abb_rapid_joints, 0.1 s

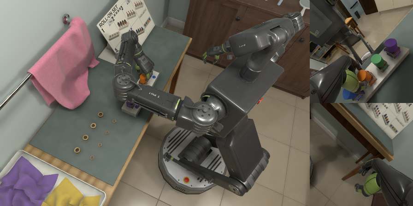R joints 33 91 -81 113 -120 9 -172, 317 -382 716, 0 0 -100, 87 49 0, 33, tips 15 23 124, 23 71 125, 6 71 125, -10 41 66, -21 39 60. L joints 87 23 -94 73 119 -106 -123, 438 119 889, 0 0 -100, 100 7 0, 18, tips 17 -23 124, 15 -68 126, 7 -45 63, -10 -43 56, -22 -42 51. Torso joints 373. Base. Camera -45 611 1836, 31 -39 -87, -71 -70 6
T_ROB_R: MoveAbsJ [32.6,91.5,-81.3,113.4,-119.7,8.7,-171.8], vmax, fine, tool0;
T_ROB_R: g_MoveTo 32.9;
T_ROB_R: Set_thumb [15.1,22.9,124.4];
T_ROB_R: Set_index [23.4,70.7,125.1];
T_ROB_R: Set_middle [6.3,70.8,125.0];
T_ROB_R: Set_ring [-9.7,40.6,65.7];
T_ROB_R: Set_little [-21.3,39.2,59.6];
T_ROB_L: MoveAbsJ [87.2,22.8,-93.9,72.9,119.3,-105.6,-123.0], vmax, fine, tool0;
T_ROB_L: g_MoveTo 18.2;
T_ROB_L: Set_thumb [17.0,-23.3,124.2];
T_ROB_L: Set_index [15.4,-67.7,125.6];
T_ROB_L: Set_middle [6.8,-45.2,62.9];
T_ROB_L: Set_ring [-10.0,-42.7,56.0];
T_ROB_L: Set_little [-21.7,-41.5,50.9];
Set_torso [372.7];
Set_base [0.0,0.0,0.0];

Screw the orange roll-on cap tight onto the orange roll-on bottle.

T_ROB_R: Set_thumb [15.2,22.7,124.4];
T_ROB_R: Set_index [23.6,70.4,125.0];
T_ROB_R: Set_middle [6.3,71.1,125.8];
T_ROB_R: Set_ring [-9.7,40.6,65.5];
T_ROB_R: Set_little [-21.1,38.6,59.3];
T_ROB_L: MoveAbsJ [87.2,22.4,-94.0,72.7,119.0,-106.1,-123.8], vmax, fine, tool0;
T_ROB_L: g_MoveTo 3.1;
T_ROB_L: Set_thumb [12.3,-37.5,121.1];
T_ROB_L: Set_index [17.5,-54.2,122.3];
T_ROB_L: Set_middle [6.8,-44.5,63.4];
T_ROB_L: Set_ring [-10.3,-42.1,56.1];
T_ROB_L: Set_little [-21.3,-41.5,50.9];
Set_base [-0.1,0.0,0.0];
